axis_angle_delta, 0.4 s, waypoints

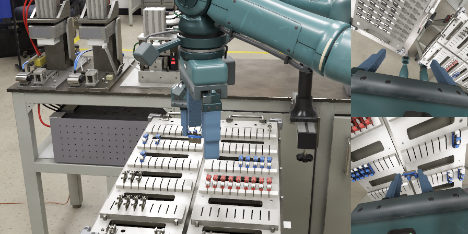R 437 -367 888, 0 0 -100, 91 -41 0, 39. L 530 174 1118, 0 0 -100, 0 -100 0, 110. Base. Camera 681 889 1432, -14 -92 -37, -99 16 -2

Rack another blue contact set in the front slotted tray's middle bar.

right position: -3.5 5.0 -0.5; rotation: 0.01 0.00 -1.00 52.1; gripper: 2.9
left position: 0.0 0.0 0.0
base: 0.0 0.0 0.0
